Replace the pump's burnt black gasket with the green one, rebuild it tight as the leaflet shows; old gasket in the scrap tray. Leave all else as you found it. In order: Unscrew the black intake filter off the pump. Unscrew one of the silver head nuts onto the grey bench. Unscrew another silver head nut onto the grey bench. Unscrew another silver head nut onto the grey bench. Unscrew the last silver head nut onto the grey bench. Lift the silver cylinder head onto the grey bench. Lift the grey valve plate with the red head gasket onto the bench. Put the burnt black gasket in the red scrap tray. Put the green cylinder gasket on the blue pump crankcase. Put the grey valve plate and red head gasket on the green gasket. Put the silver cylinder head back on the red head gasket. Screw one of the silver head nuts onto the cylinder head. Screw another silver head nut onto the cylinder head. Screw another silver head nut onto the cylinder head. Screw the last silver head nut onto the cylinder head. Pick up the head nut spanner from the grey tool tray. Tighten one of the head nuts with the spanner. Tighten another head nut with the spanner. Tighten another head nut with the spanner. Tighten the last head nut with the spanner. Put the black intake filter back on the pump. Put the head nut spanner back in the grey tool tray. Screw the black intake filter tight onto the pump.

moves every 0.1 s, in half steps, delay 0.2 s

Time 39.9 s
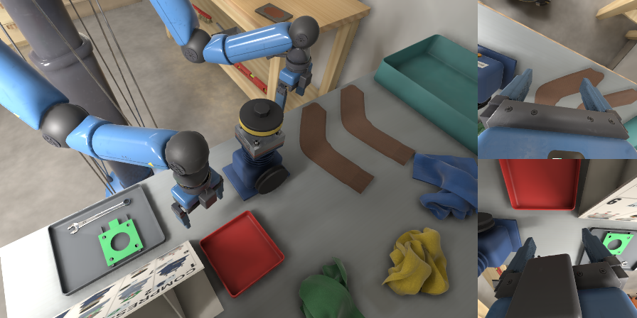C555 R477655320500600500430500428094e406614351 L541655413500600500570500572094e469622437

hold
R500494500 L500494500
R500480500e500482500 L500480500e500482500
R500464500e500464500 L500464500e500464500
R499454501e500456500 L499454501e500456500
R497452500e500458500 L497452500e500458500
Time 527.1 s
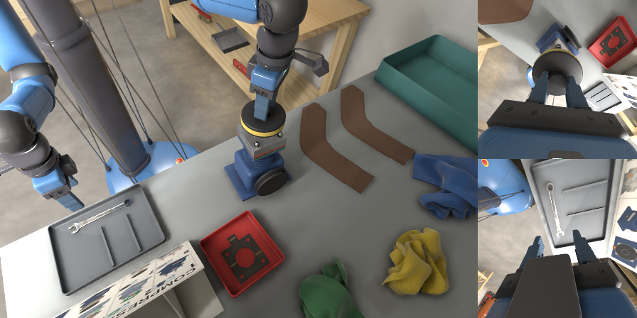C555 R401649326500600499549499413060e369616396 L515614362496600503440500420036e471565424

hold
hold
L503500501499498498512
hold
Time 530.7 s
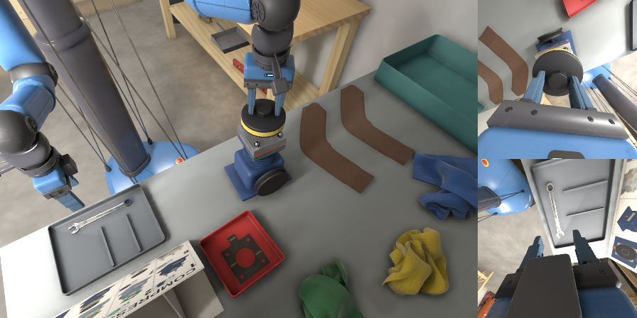C555 R401649326500600499549499413060e369616396 L515614362500600500401500487048e469570426

L500500500500480500460
L498498501500498500460
L501498502502500499490
L501498502502500499490
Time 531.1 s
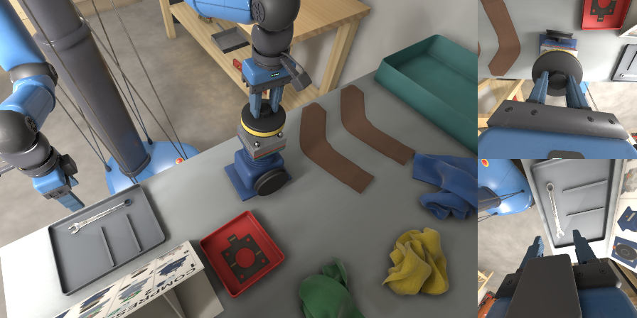C555 R401649326500600499549499413060e369616396 L514614362499600500408499461036e469570426

L501498502499508498490
L501498502499548498500
L501498502500588500500
L501498502500604500500
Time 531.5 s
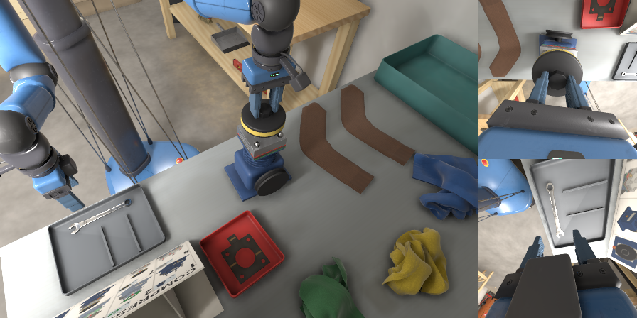C555 R401649326500600499549499413060e369616396 L514614362500600500403500476036e469570426

L501498502500608500500
L501498502500608500500
L501498502499608498500
L501498502499608498500
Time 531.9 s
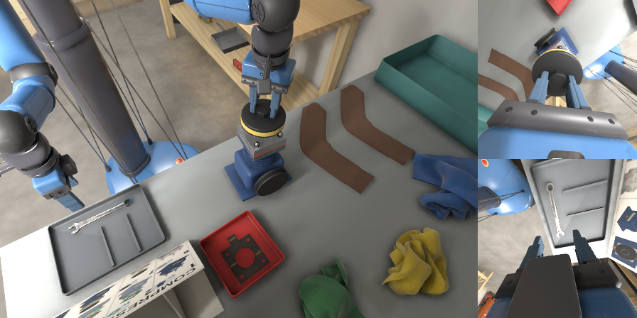C555 R401649326500600499549499413060e369616396 L514614362500600500416500554036e469570426

L501498502500608500500
L501498502500608500500
L501498502499608498500
L503498501500608500500
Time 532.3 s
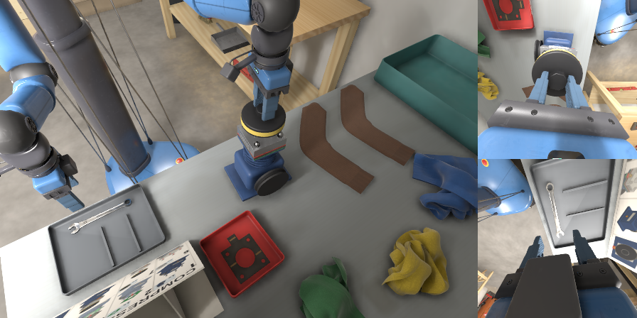C555 R401649326500600499549499413060e369616396 L514614362500600500484500599036e469570426

L503498501500608500500
L503498501497608499500
L503498501498608501500
L503498501500608500500
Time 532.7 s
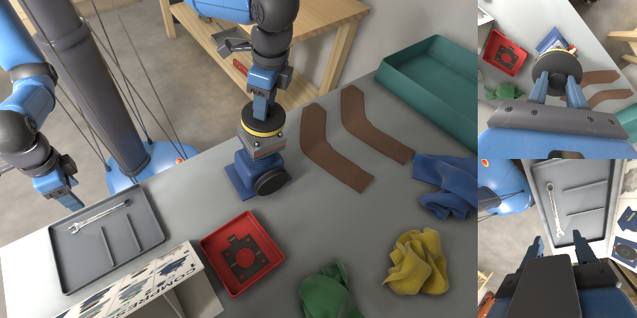C555 R401649326500600499549499413060e369616396 L514614362500600500563500578036e469570426

L503498501498608501500
L503498501498608501500
L501498502498608501500
L501498502498608501500
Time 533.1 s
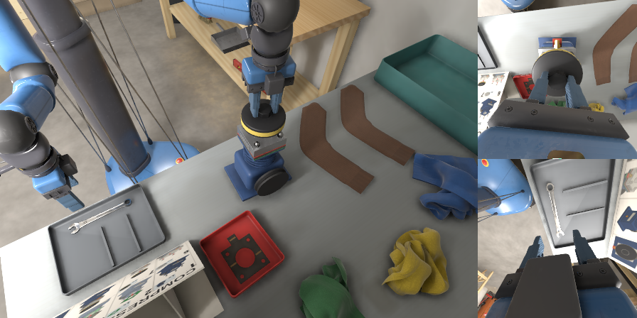C555 R401649326500600499549499413060e369616396 L514614362500600501600500506036e469569426

L501498502498608501500
L501498502500608500500
L501498502500608500500
L501498502500608500500
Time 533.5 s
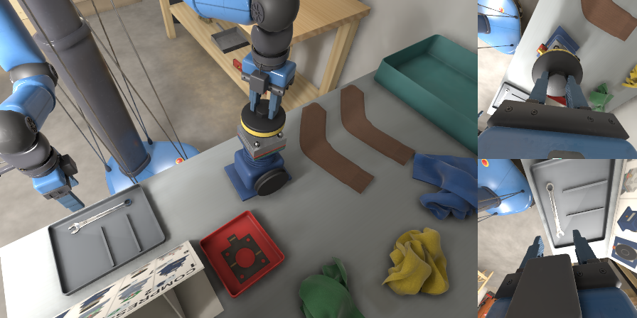C555 R401649326500600499549499413060e369616396 L514614362500600500571500430036e469570426

L501498502500608500500
L501498502500608500500
L501498502500608500500
L501498502500608500500
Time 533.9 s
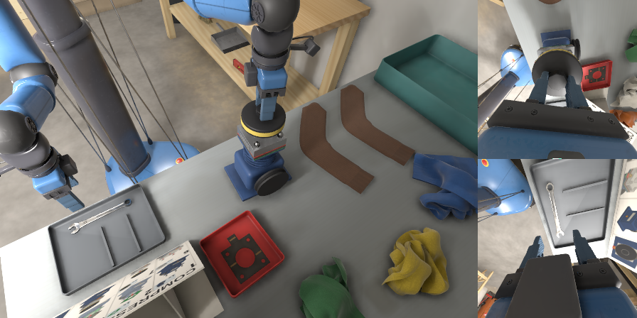C555 R401649326500600499549499413060e369616396 L515614362500600500495500400036e469570426

L501498502500602500500
L501498502500562500500
L501498502500520500500
hold
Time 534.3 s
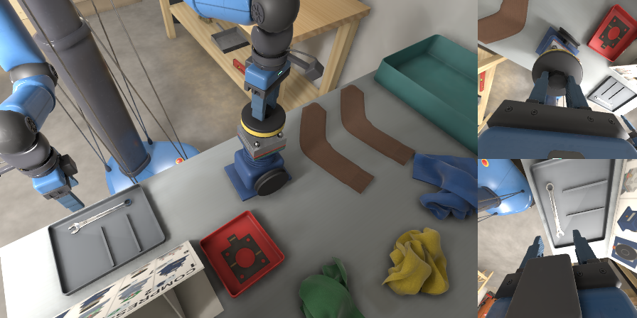C555 R401649326500600499549499413060e369616396 L514614362500600500433500425036e469570426

hold
L501498502500500500512
hold
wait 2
L498500501500490500500
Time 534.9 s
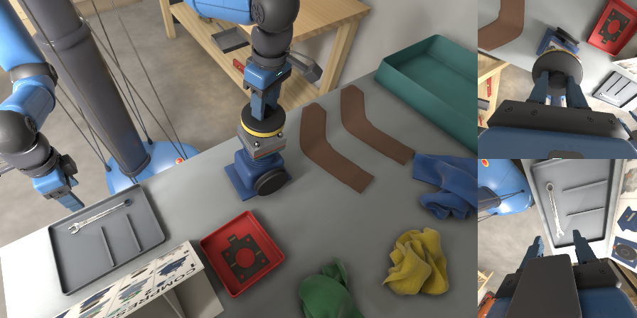C555 R401649326500600499549499413060e369616396 L515614362500600500432500427043e469570426

L498500501500448500500
L498500501500406500500
L500500500500388500500
L500500500500384500500
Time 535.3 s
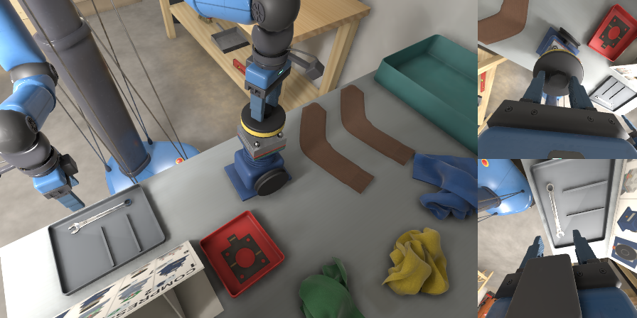C555 R401649326500600499549499413060e369616396 L515614362500600500455500411048e469570426

L500498500500384500500
L500500500500384500500
L500500500500384500500
L498500501500384500500
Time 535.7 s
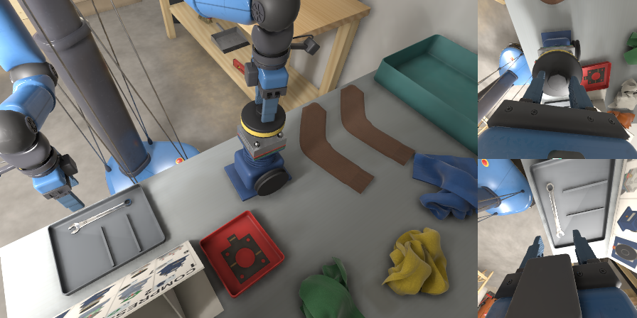C555 R401649326500600499549499413060e369616396 L515614362500600500541500409048e469570426

L498498501500384500500
L500498500500384500500
L500500500500384500500
L498500501501384502500
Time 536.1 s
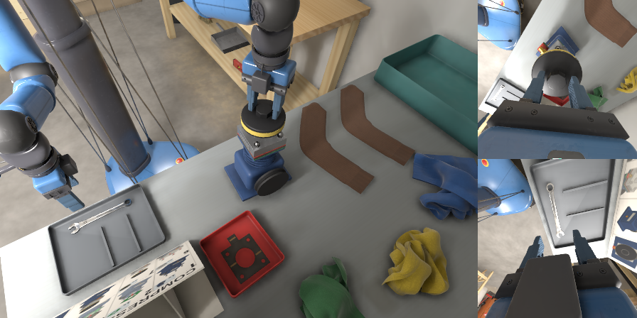C555 R401649326500600499549499413060e369616396 L515614362500600500597500475048e469570426

L498500501501384502500
L500498500500382500500
L500498500500384500500
L500500500500384500500
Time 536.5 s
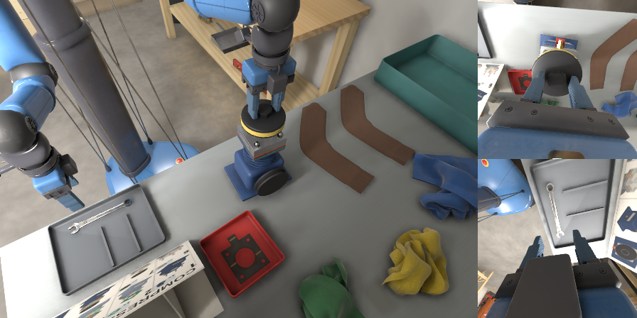C555 R401649326500600499549499413060e369616396 L515614362500600500580500560048e469570426

L500500500500384500500
L500498500500384500500
L500498500500384500500
L500500500500384500500
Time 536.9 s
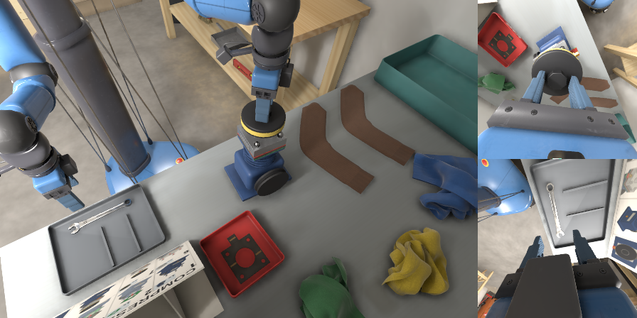C555 R401649326500600499549499413060e369616396 L515614362500600500503500600048e469570426

L498500501500384500500
L498500501500384500500
L500500500500384500500
L500498500500382500500
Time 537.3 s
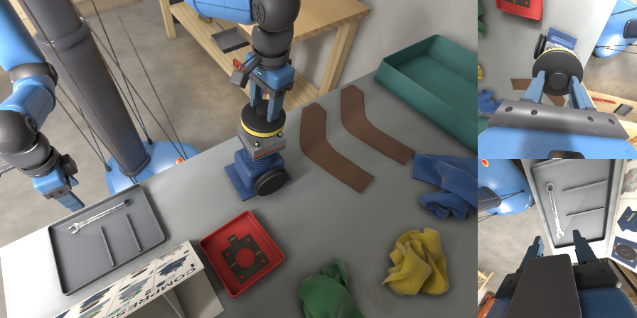C555 R401649326500600499549499413060e369616396 L515614362500600500424500565048e469570426

L500498500500384500500
L500500500500392500500
L500500500500430500500
L499500503500474500460
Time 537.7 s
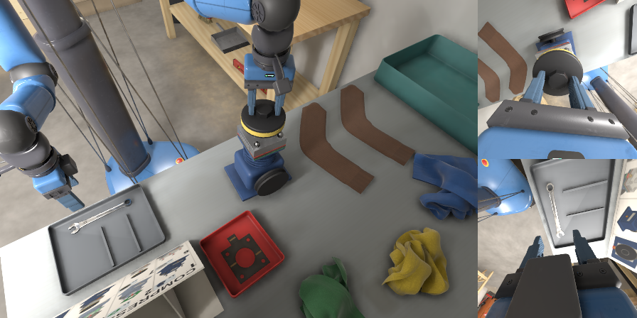C555 R401649326500600499549499413060e369616396 L515614362500600500402500481048e469570426

L498500501500494500460
L500498500500500500460
L500498500
hold
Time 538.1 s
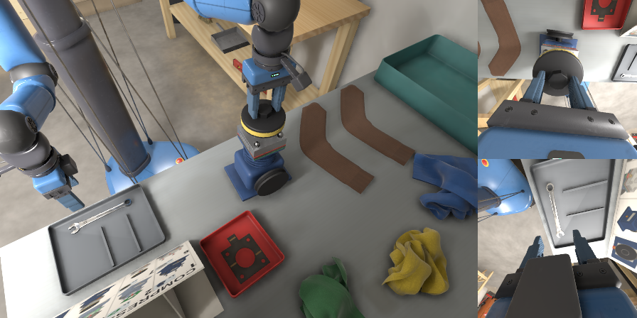C555 R401649326500600499549499413060e369616396 L515614362500600500408500460048e469570426

L501500502502500499463
L501500502502506499500
L501500502500546500500
L501500502499588498500
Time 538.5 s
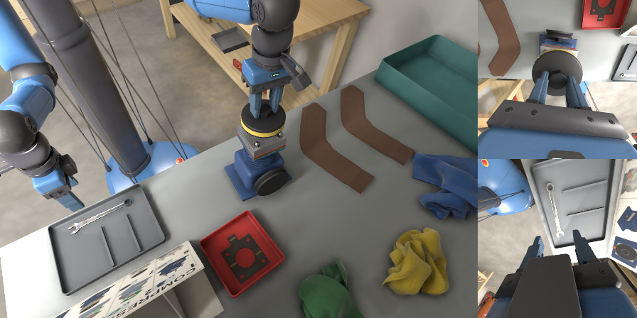C555 R401649326500600499549499413060e369616396 L514614362499600500408499461036e469570426

L501500502499606498500
L501500502500608500500
L501500502500608500500
L501500502499608498500
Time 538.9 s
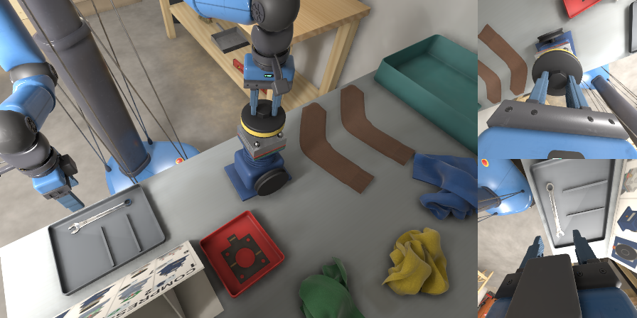C555 R401649326500600499549499413060e369616396 L514614362499600500403499526036e469570426

L501500502499608498500
L501500502499608498500
L501500502499608498500
L501500502500608500500
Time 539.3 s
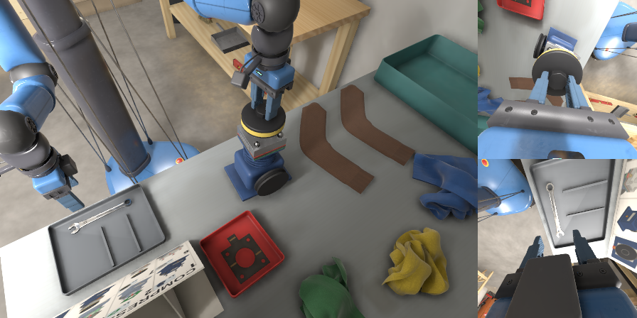C555 R401649326500600499549499413060e369616396 L514614362500600500454500589036e469570426

L501500502500608500500
L501500502498608501500
L501500502498608501500
L501500502498608501500
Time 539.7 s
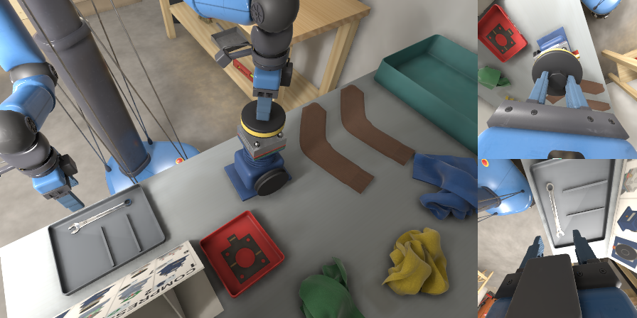C555 R401649326500600499549499413060e369616396 L514614362500600500535500593036e469570426

L501500502498608501500
L501500502498608501500
L501500502498608501500
L501500502500608500500
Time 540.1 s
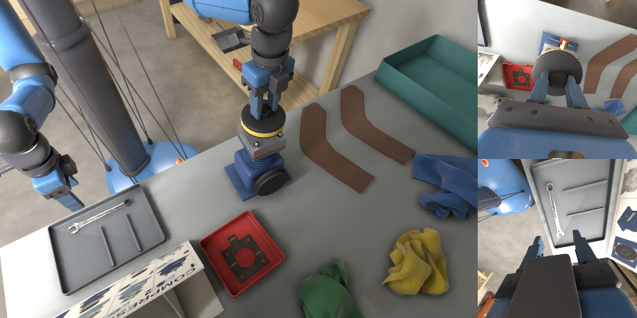C555 R401649326500600499549499413060e369616396 L514614362500600500593500537036e469570426

L501500502500608500500
L501500502501610502500
L501500502500608500500
L501500502500608500500
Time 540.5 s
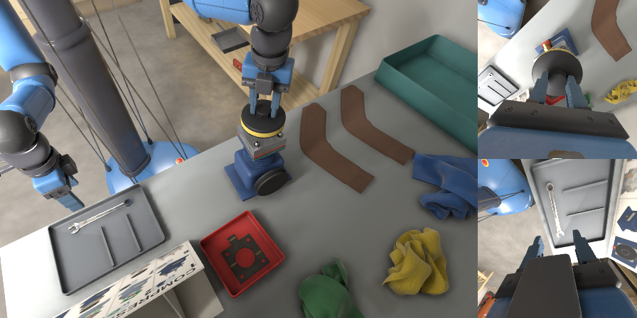C555 R401649326500600499549499413060e369616396 L514614362500600500589500455036e469570426

L501500502500608500500
L501500502500608500500
L501500502500608500500
L501500502500608500500
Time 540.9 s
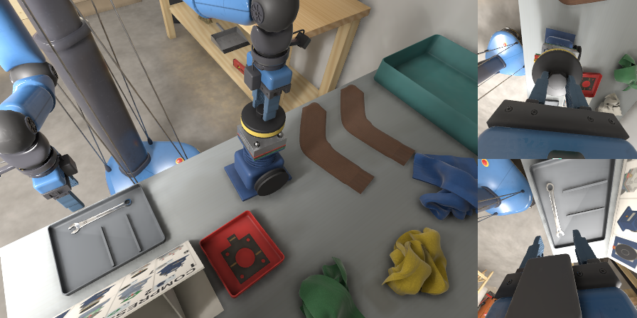C555 R401649326500600499549499413060e369616396 L514614362500600500527500404036e469570426

L501500502500608500500
L501500502500600500500
L501500502500562500500
L501500502500522500500
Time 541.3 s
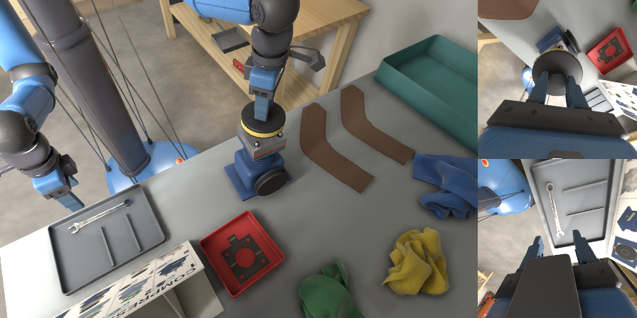C555 R401649326500600499549499413060e369616396 L514614362500600500447500415036e469570426

hold
hold
L501500502500498500512
hold
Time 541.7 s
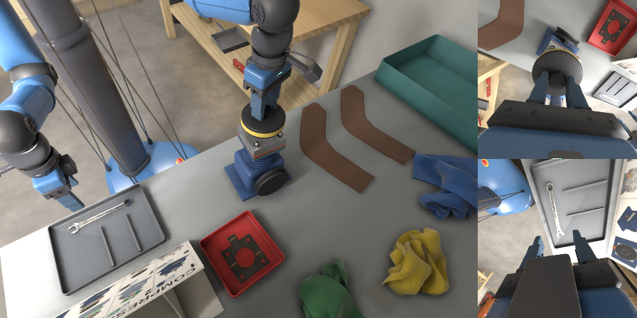C555 R401649326500600499549499413060e369616396 L514614362500600500432500426036e469570426

hold
hold
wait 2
L499498498500492500500
L499498498500450500500
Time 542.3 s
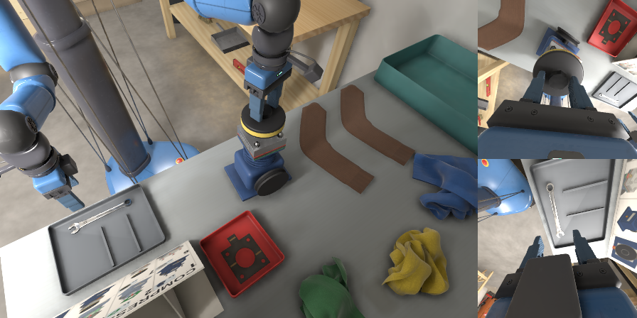C555 R401649326500600499549499413060e369616396 L515615362500600500433500426048e469570426

L500498500500406500500
L498500501500388500500
L498500501500384500500
L500500500502384499500
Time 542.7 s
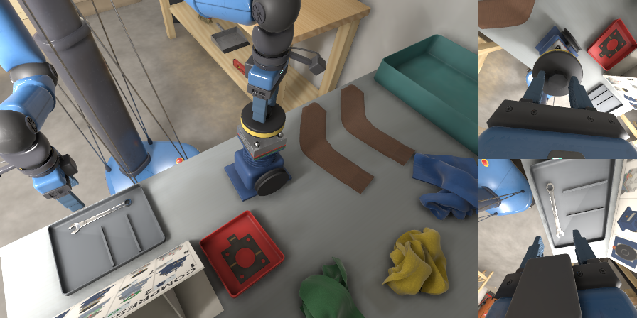C555 R401649326500600499549499413060e369616396 L515614362500600500475500403048e469570426

L500500500502384499500
L500498500500384500500
L500498500500386500500
L500500500500396500500
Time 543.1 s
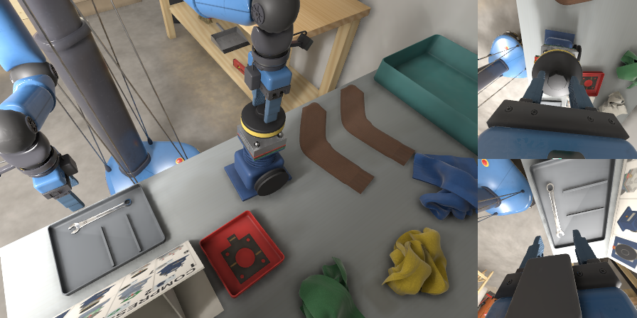C555 R401649326500600499549499413060e369616396 L515615362500600500560500420048e469570426

L498500501500412500460
L499500503500448500460
L500498500500482500460
hold
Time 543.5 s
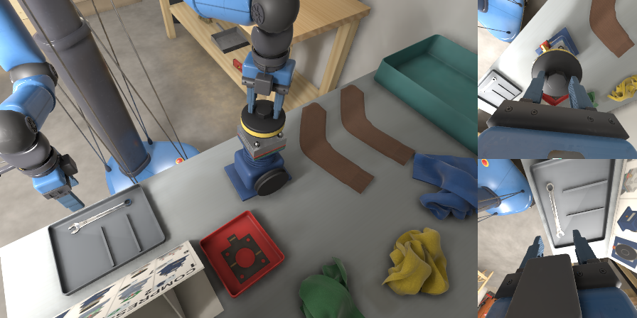C555 R401649326500600499549499413060e369616396 L515615362500600500598500480048e469570426

L502498499500500500463
hold
L502498499500508500500
L502498499500548500500
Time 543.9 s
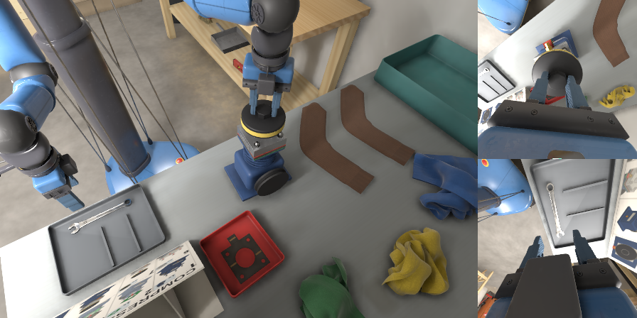C555 R401649326500600499549499413060e369616396 L514615362500600500599500484036e469570426

L502498499500588500500
L500500500498606501500
L500500500498602501500
L500498500500562500500
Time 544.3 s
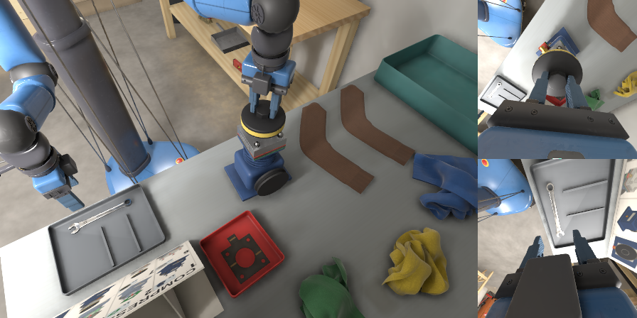C555 R401649326500600499549499413060e369616396 L515615362500600501581500442036e469570426

L500498500500520500500
hold
hold
L500498500500514500500
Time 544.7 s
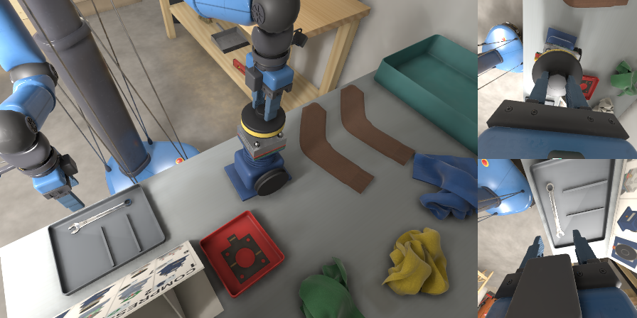C555 R401649326500600499549499413060e369616396 L515615362500600500554500416036e469570426

L500498500499528498500
L500498500499534498500
L500498500500534500500
L500498500500534500500
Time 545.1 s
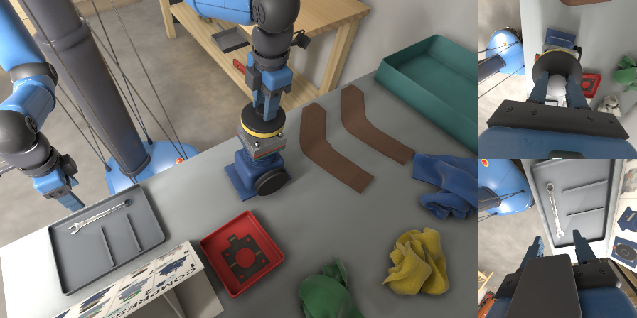C555 R401649326500600499549499413060e369616396 L515615362500600500541500409036e469570426

L500498500500534500500
L500498500500536500500
L500498500500536500500
L500498500500534500500
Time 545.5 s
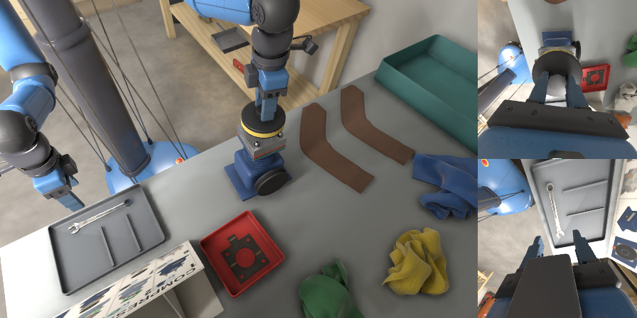C555 R401649326500600499549499413060e369616396 L515615362500600500517500401036e469570426

L498498501500534500500
L498500501500526500500
L499500503500518500500
L499500503500514500500
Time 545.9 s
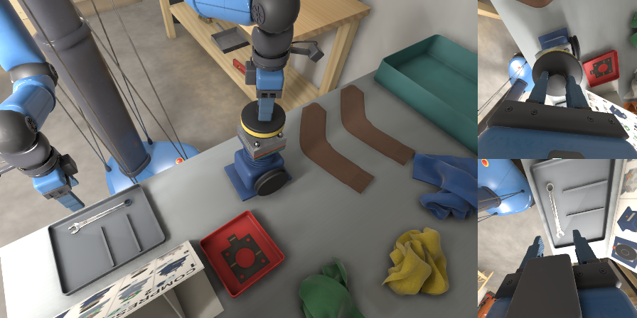C555 R401649326500600499549499413060e369616396 L515615362500600500493500400036e469570426

L499500503500514500500
L498500501500514500500
L498500501500514500500
L501498502500498500500
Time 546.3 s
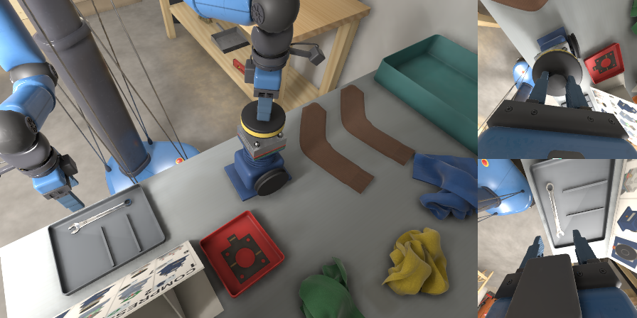C555 R401649326500600499549499413060e369616396 L515614362500600500484500401036e469570426

L501500502500492500500
hold
hold
hold
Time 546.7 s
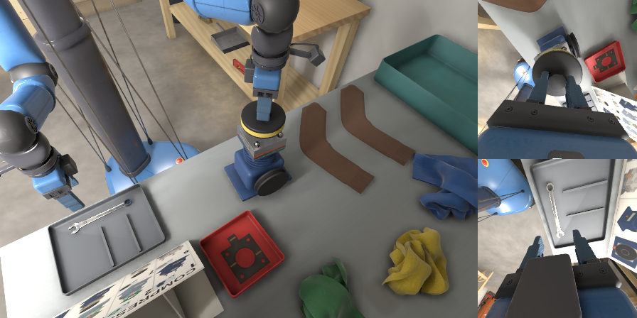C555 R401649326500600499549499413060e369616396 L515614362500600500484500401036e469570426

L501500502500508500500
L501500502500520500500
L501500502500528500500
L498500501500528500500
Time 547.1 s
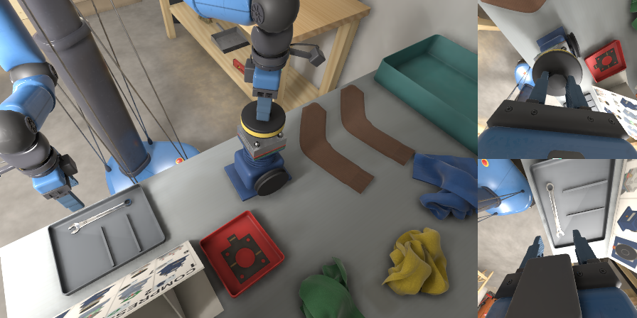C555 R401649326500600499549499413060e369616396 L515614362500600500478500402036e469570426

L497500502500518500500
hold
hold
L498500504501510502500
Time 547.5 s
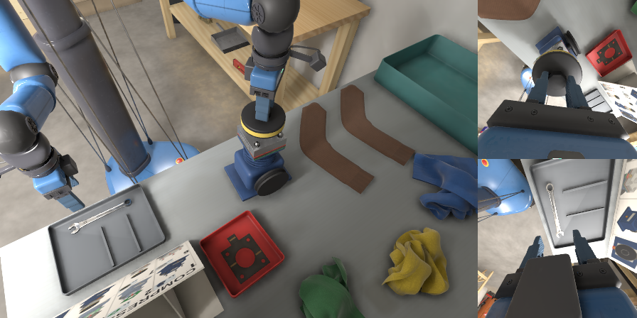C555 R401649326500600499549499413060e369616396 L515614362500600500466500406036e469570426

L498500504501518502500
L499500503500520500500
L499500503500520500500
L499500503500514500500
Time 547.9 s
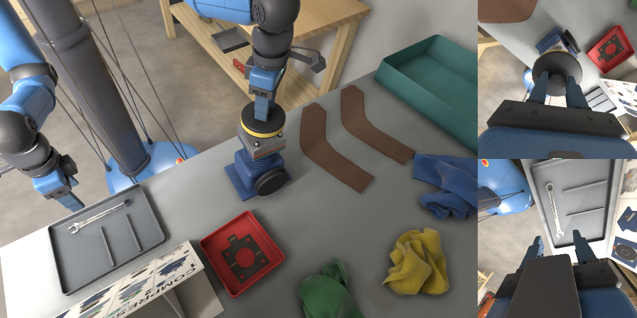C555 R401649326500600499549499413060e369616396 L515614362500600500458500409036e469570426

hold
hold
L499500503502504499522
hold
hold
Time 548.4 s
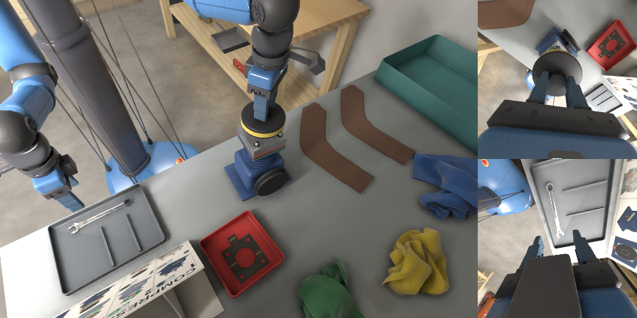C555 R401649326500600499549499413060e369616396 L515614362500600500454500411036e469570426

hold
hold
L499498498500502500500
hold
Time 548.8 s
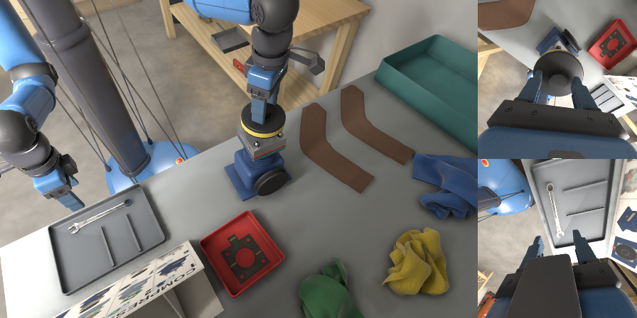C555 R401649327500600499549499413060e369616396 L515615362500600500453500412058e469570426

hold
hold
hold
L501476504
L504454509500494500503
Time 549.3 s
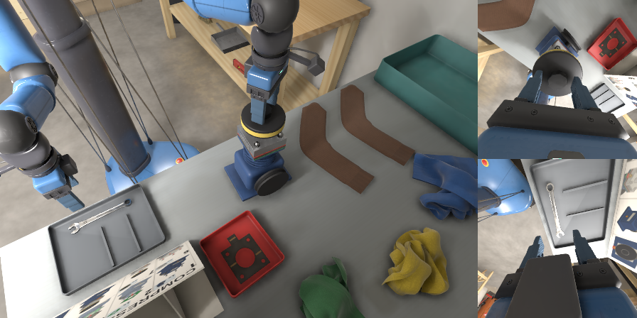C555 R401649326500600499549499413060e369616396 L515614362500600500453500412058e469570426

L516464525500464500500
L526488543499432498505
L532502553496416498500
L536506558496410498500
